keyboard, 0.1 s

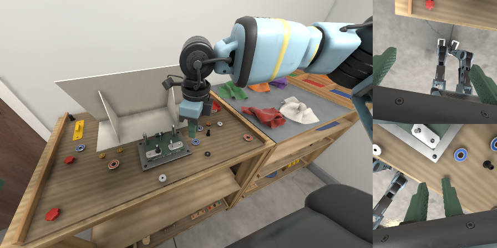R 22 287 294, 0 100 0, 33 0 95, 21. L -293 161 50, 0 100 0, 94 0 33, 110. Base. Camera 1290, 0 66 75, 100 0 0

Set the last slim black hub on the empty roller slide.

B 3 15 -2.4
